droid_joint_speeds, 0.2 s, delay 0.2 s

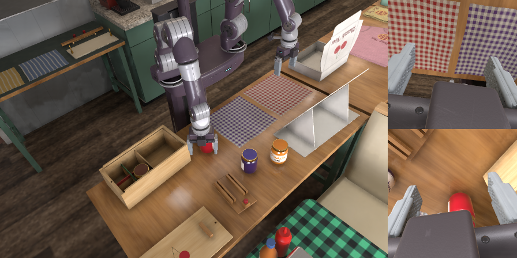R joints 15 25 27 107 -2 20 26, 387 -281 175, -1 -1 -100, -63 -77 2, 90. L joints 15 5 19 125 0 31 -15, 329 263 282, 0 0 -100, 0 -100 0, 94. Torso joints 807. Base. Camera 1033 -702 1092, -60 36 -71, 60 79 -10

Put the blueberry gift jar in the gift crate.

[-0.51, 0.21, -0.10, -0.29, 0.04, 0.18, 0.48, 0.01, 0.00, 0.00, 0.00, 0.00, 0.00, 0.00, 0.00, 0.00, 0.000, 0.000, 0.000, 0.00]
